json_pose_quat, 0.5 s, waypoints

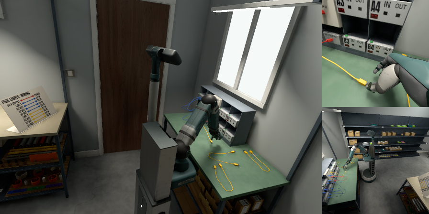R 609 254 61, 11 50 -86, 97 -23 -1, 21, tips 15 22 125, 15 72 125, 6 43 74. Base. Camera -460 -672 918, 43 80 -41, 90 -43 10
{"arm": {"position": [0.609, 0.254, 0.061], "rotation": [0.171, -0.756, -0.597, -0.206], "gripper": 0.021, "thumb": [0.015, 0.022, 0.125], "index": [0.015, 0.072, 0.125], "middle": [0.006, 0.043, 0.074]}, "base": [0.000, 0.000, 0.000]}

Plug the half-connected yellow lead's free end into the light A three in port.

{"arm": {"position": [0.614, 0.288, 0.018], "rotation": [0.167, -0.738, -0.620, -0.207], "middle": [0.006, 0.044, 0.074]}}
